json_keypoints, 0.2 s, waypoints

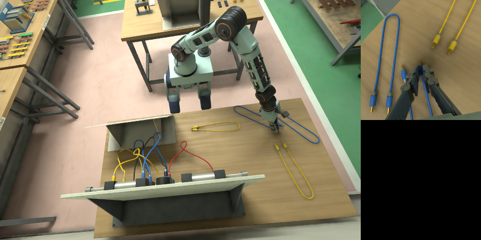R 464 461 28, 31 39 -87, 78 -63 0, 13. Base. Camera 819 -11 967, -46 -6 -89, 8 99 -11
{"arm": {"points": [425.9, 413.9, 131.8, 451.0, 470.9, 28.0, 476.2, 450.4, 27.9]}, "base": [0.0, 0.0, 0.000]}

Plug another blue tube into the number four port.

{"arm": {"points": [426.0, 413.9, 157.9, 455.9, 467.0, 54.0, 471.4, 454.4, 53.9]}, "base": [0.1, 0.0, 0.000]}
